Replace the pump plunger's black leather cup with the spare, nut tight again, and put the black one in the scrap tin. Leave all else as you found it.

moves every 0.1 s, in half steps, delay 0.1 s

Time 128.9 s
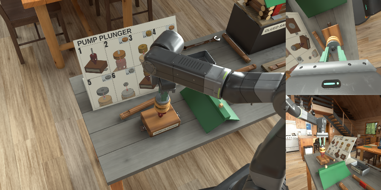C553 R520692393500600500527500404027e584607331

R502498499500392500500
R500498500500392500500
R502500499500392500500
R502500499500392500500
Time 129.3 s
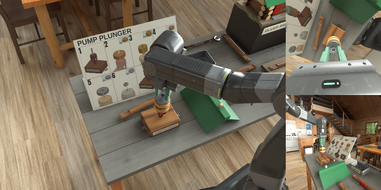C553 R520692393500600500588500453027e584607331

R502500499500392500500
R502498499500392500500
R502498499500392500500
R502498499500392500500
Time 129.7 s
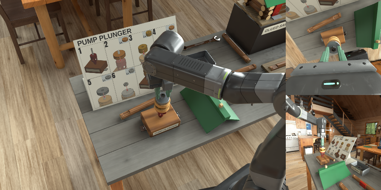C553 R520692392500600500595500531027e584607331

R500500500500392500500
R500500500500392500500
R502500499499392498500
R502498499500392500500
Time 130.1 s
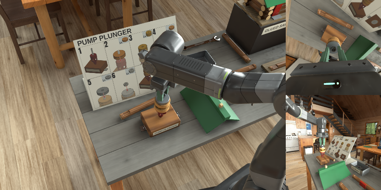C553 R520692393500600500543500590027e584607331

R502498499500392500500
R502500499500392500500
R500500500500392500500
R500500500500392500500
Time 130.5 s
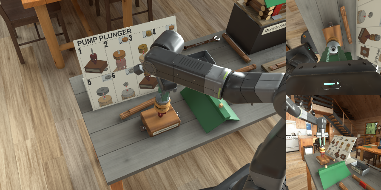C553 R520692392500600500465500594027e584607331

R502498499500392500500
R502498499500392500500
R502498499500392500500
R502500499500392500500
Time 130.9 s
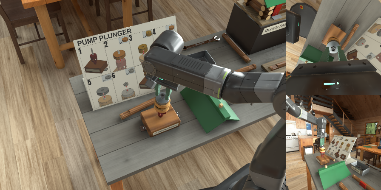C553 R520692392500600500405500530027e584607331

R502500499500400500500
R502500499500438500500
R502500499501478502500
hold
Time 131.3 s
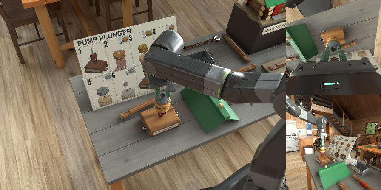C553 R520692392501600500403501474027e584607331

R503498501500500500473
hold
hold
hold
